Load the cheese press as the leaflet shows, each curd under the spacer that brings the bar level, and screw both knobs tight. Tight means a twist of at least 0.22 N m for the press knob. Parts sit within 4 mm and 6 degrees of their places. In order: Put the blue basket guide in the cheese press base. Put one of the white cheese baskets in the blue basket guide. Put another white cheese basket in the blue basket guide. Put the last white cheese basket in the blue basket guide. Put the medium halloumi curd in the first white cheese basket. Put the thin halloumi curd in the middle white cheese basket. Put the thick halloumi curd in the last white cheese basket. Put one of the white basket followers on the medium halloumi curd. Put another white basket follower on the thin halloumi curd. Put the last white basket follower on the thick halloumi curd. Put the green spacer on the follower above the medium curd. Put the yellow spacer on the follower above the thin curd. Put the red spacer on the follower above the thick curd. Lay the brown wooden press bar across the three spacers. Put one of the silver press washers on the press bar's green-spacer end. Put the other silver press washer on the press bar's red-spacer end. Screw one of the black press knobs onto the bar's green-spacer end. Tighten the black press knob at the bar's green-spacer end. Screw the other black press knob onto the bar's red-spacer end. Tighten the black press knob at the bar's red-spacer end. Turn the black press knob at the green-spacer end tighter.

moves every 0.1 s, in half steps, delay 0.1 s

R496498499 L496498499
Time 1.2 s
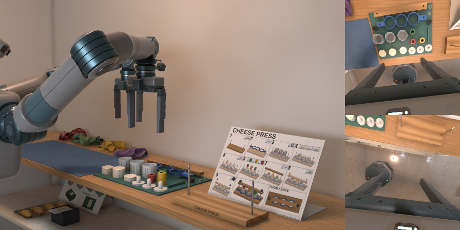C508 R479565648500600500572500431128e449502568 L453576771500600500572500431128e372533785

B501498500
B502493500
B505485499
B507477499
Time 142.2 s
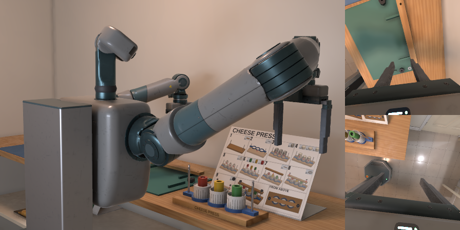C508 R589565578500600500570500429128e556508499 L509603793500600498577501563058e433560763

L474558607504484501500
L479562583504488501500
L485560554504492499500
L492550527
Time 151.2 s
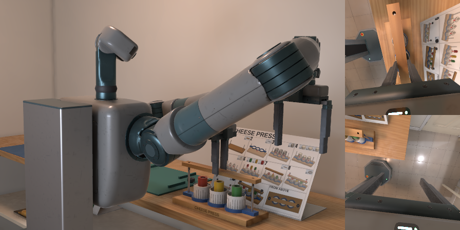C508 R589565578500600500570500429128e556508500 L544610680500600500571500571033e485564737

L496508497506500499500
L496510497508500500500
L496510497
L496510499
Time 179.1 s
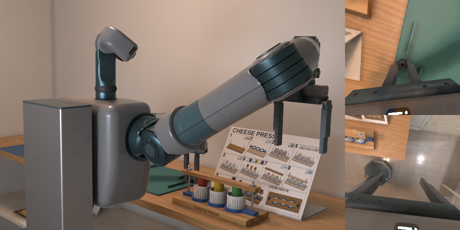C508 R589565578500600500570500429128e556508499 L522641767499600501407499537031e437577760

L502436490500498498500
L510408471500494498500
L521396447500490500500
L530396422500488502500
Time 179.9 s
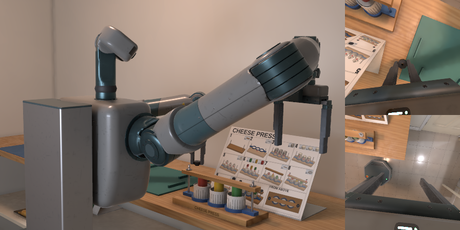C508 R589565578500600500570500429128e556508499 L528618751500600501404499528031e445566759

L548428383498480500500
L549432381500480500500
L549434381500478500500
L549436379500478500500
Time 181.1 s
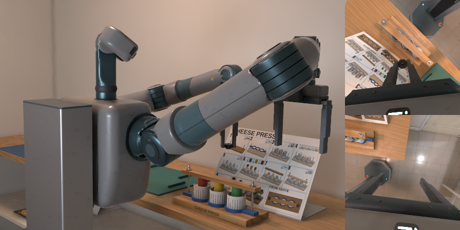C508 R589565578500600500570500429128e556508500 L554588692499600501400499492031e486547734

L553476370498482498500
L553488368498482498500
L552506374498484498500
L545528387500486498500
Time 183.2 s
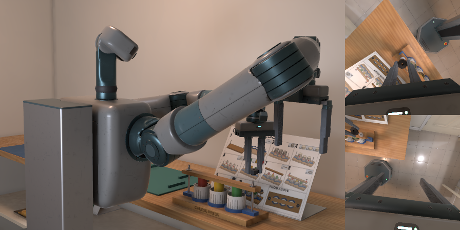C508 R589565578500600500570500429128e556508500 L570603654499600500403499474031e507551708

L496526501
L498518502
hold
hold
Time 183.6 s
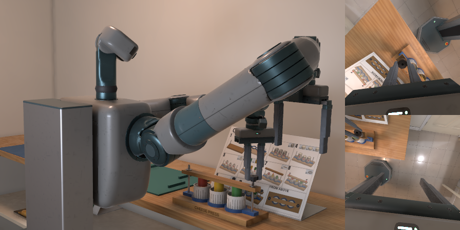C508 R589565578500600500570500429128e556508500 L570608654499600500403499474031e507554708

hold
L496498499
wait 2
L496502499
L496506499
L496510499
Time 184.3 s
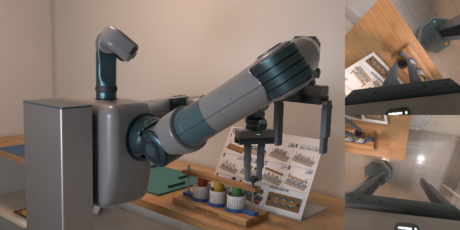C508 R589565578500600500570500429128e556508500 L570609654499600500403499474031e506555709

L498510502
L498510502
L498508500
L496498499
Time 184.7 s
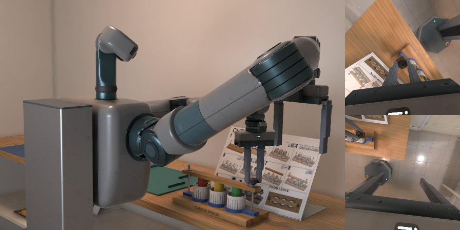C508 R589565578500600500570500429128e556508500 L570611654499600500403499474031e506556709

hold
hold
hold
hold
L496498499500516500500e503486495
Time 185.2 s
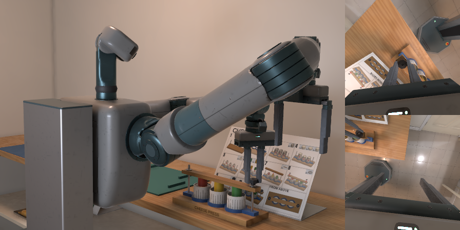C508 R589565578500600500570500429128e556508500 L570611654499600500403499474031e506556709

L498498500500536500500e501472496
L498498500500574500500
L498498500500608500500
L498498498500632500500
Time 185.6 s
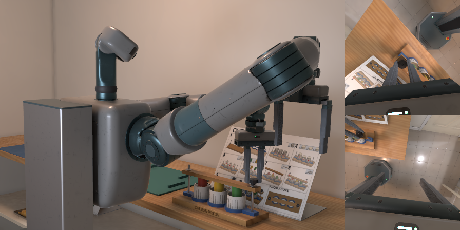C508 R589565578500600500570500429128e556508500 L570611654499600500400499491031e506553709

L498498498498642500500
L498498498498646500500
L498498498498648500500
L498498498498648500500
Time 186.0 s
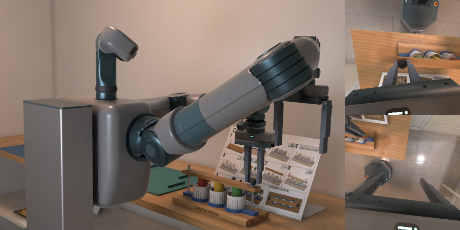C508 R589565578500600500570500429128e556508500 L571611654500600501422499563031e506552709

L498498498498648500500
L496498497500648500500
L496498497500648500500
L496498497500648502500
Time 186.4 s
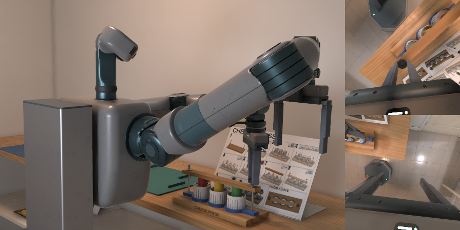C508 R589565578500600500570500429128e556508500 L571611654500600501494499600031e506553709

L495498497500648502500
L495498497500648502500
L495498497500648502500
L495498497500648502500
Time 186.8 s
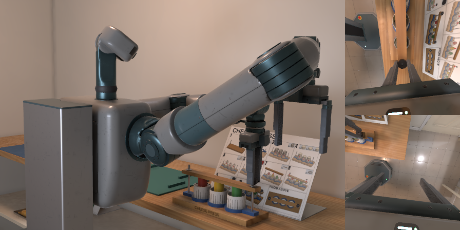C508 R589565578500600500570500429128e556508500 L571611653501600500570499571031e506553709

L495498497500648502500
L494498499500650502500
L494498499500650502500e500512498
L494498499500648502500
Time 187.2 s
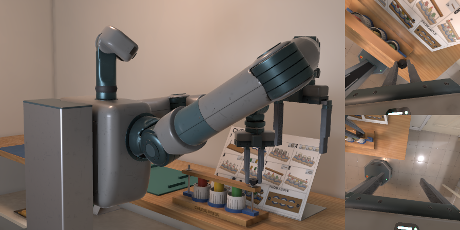C508 R589565578500600500570500429128e556508500 L570611653500600500600500495031e506553709

L494498499500648500500
L494498501500648500500
L496498501500648500500
L496498501500648502500
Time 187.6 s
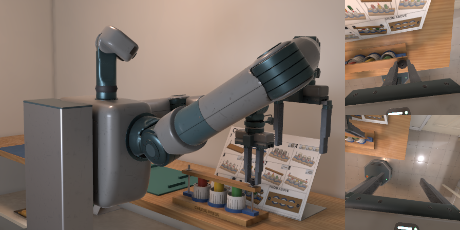C508 R589565578500600500570500429128e556508500 L570611653500600500563499423031e506554709

L496498501500648500500
L496498501500648500500
L496498501500640500500
L496498499500602500500
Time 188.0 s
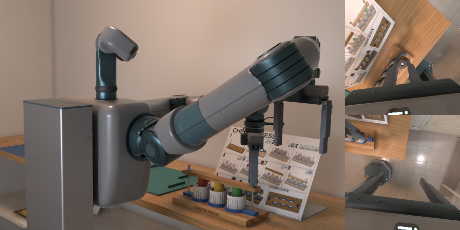C508 R589565578500600500570500429128e556508500 L570611654500600499485499401031e506554709

hold
L496496499500522500500
hold
hold
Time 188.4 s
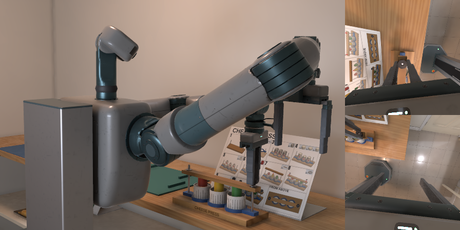C508 R589565578500600500570500429128e556508500 L570611654500600500444499417031e506554709

hold
L496498499500486500515
L496498499500468500514
L496498499500430500500
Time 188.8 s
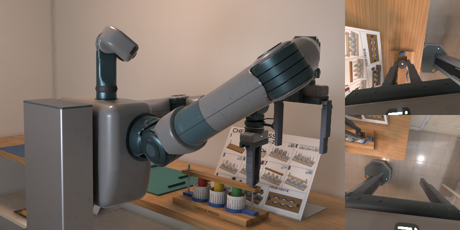C508 R589565578500600500570500429128e556508500 L570611654499600500445499417045e506554709

L498498500500394500500e503504495
L498498502500368500500
L498498502500358500500
L498498500500354500500
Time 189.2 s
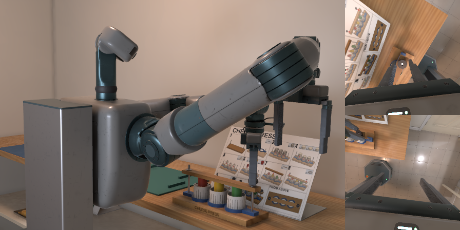C508 R589565578500600500570500429128e556508500 L570611654500600500491499400045e506554709

L496498499500354500500
L496498499500352500500
L498498500500352500500e506506493
L498498500500352500500
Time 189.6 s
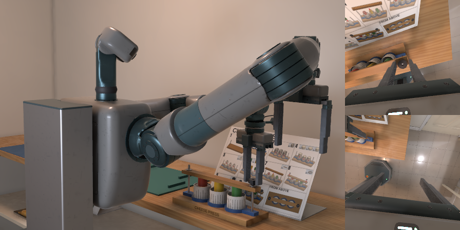C508 R589565578500600500570500429128e556508500 L570611653500600500567500426045e506554709

L498498500500354500500
L498498500500354500500
L496498499500354500500
L496498499500352500500
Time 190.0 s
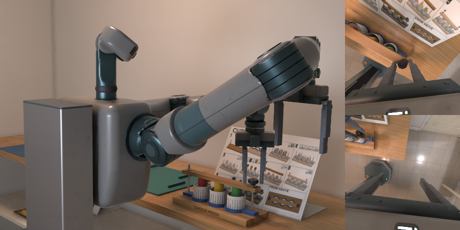C508 R589565578500600500570500429128e556508500 L570611653500600500600500500045e506554709

L496498501500352500500
L498498502500352500500
L498498502502354500500
L498498500502354500500
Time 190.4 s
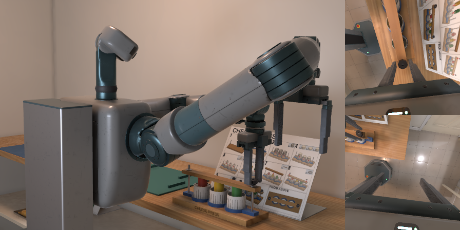C508 R589565578500600500570500429128e556508500 L570611654500600500567500574045e506554709

L496498499502354500500
L496498499500352498500e505504495
L496498499500352498500
L496498499500352500500
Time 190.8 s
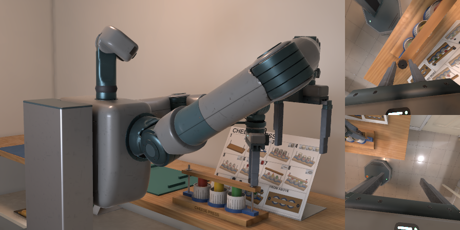C508 R589565578500600500570500429128e556508500 L570611654499600500491499600045e506553709

L496498501500354500500
L498498500500354500500
L498498500502354500500
L498496500502354500500
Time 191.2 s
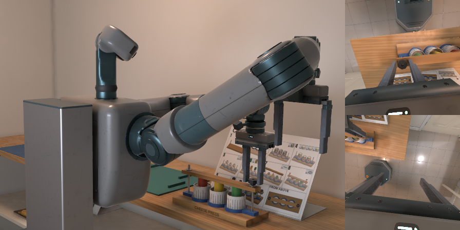C508 R589565578500600500570500429128e556508500 L570611654500600500420500560045e506553709

L496496499500360500500
L496496499500398500500
hold
hold
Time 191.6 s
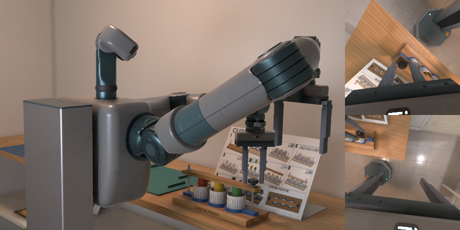C508 R589565578500600500570500429128e556508500 L570611654499600500401499488045e506552709

hold
hold
hold
L498498500500514500476
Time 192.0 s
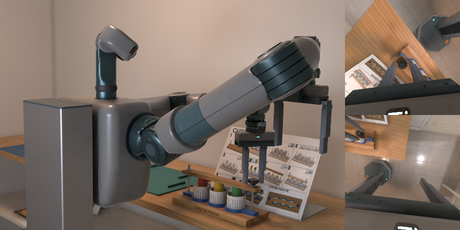C508 R589565578500600500570500429128e556508500 L570611654499600500402499479045e506552709

L498498500500532500500
L496498499500570500500
L496498499500606498500
L498498500500632500500
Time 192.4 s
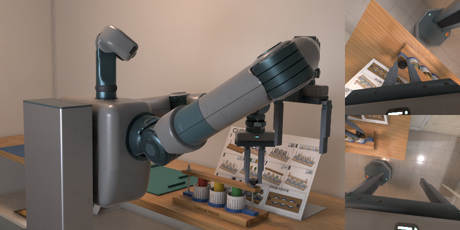C508 R589565578500600500570500429128e556508500 L570611654499600500400499502031e506552709

L498500500498642500500
L498500500498646500500
L498500500498646500500
L498500500498648500500e503510496
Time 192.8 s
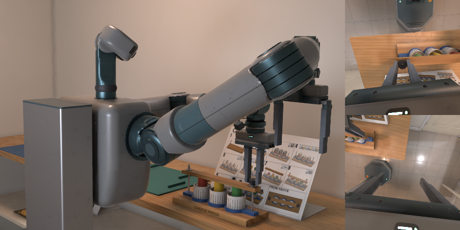C508 R589565578500600500570500429128e556508500 L570611654499600501431499572031e506552708

L498498500498648500500
L498498500498648500500
L498498500498646500500
L498498500498646500500
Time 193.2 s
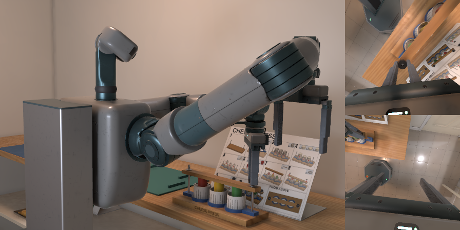C508 R589565578500600500570500429128e556508500 L570611654500600501507499600031e506553709

L498498500498646502500
L498498498498648502500
L498498498498648502500
L498498498498648502500
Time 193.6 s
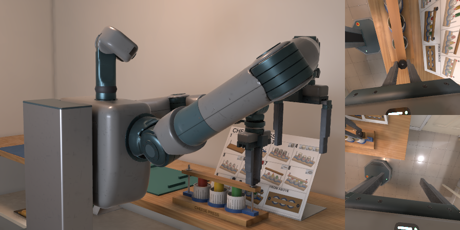C508 R589565578500600500570500429128e556508500 L570611654501600501578499562031e506553709

L498498498498648502500
L499498496498648502500
L497498495500646502500
L496498497500646502500
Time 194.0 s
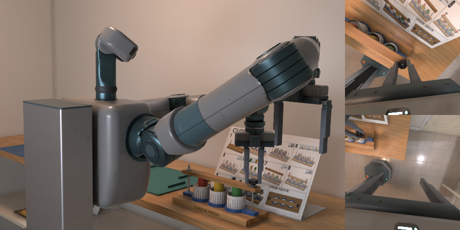C508 R589565578500600500570500429128e556508500 L570611654501600500599499483031e506553709

L496498497500648502500
L496498497500648502500
L496498497500648502500
L496498497500648502500
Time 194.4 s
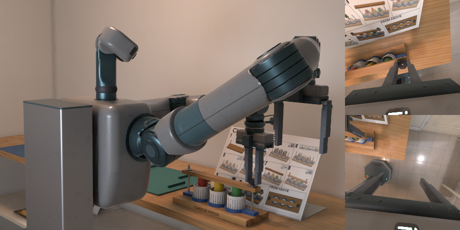C508 R589565578500600500570500429128e556508500 L570611654500600499554499416031e506554709

L496500497500648502500
L496500499500646502500
L496500499500638500500
L496498499502600500500
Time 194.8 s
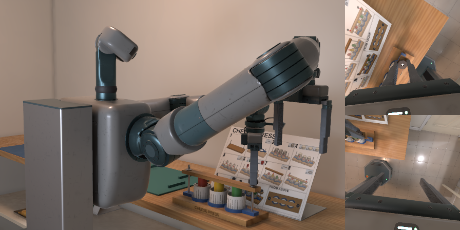C508 R589565578500600500570500429128e556508500 L570611654500600499475499403031e506554709

L496498499502558500500
hold
hold
hold
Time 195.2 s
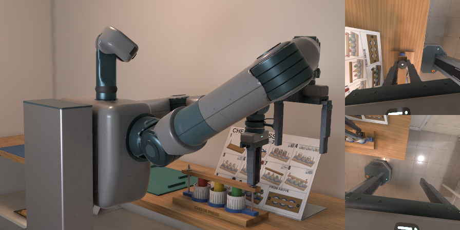C508 R589565578500600500570500429128e556508500 L570611654499600499443499418031e506554709

hold
L496498499502486500514e503508495
L496498499502466500500
L496500501502428500500
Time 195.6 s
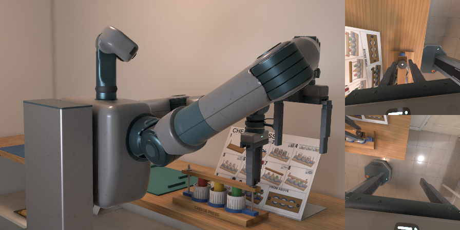C508 R589565578500600500570500429128e556508500 L570611654499600499446499416045e506554709

L498500502500394500500
L498498502500368500500
L498496500500358500500
L496498499500354500500
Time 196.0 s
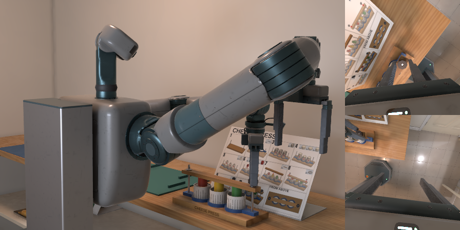C508 R589565578500600500570500429128e556507500 L570611654499600499502500400045e506555709

L496498499500354500500
L496498499500354500500
L498498502500352500500
L498498500500352500500
